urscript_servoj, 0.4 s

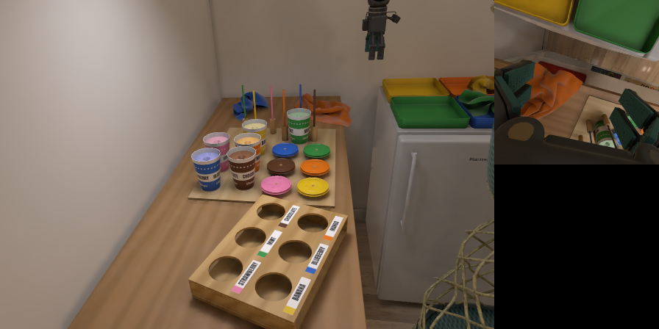R joints 153 4 -56 121 29 -43 -79, 427 -628 1071, 0 0 -100, -5 100 0, 112. Torso joints 632. Camera 555 854 1438, 23 -84 -49, -97 -22 -8
servoj([2.6686, 0.0760, -0.9711, 2.1181, 0.5134, -0.7528, -1.3721])
rq_move(0)
set_torso([0.632])

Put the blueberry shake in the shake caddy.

servoj([2.6485, -0.0286, -0.8507, 2.1212, 0.5588, -0.7831, -1.3361])
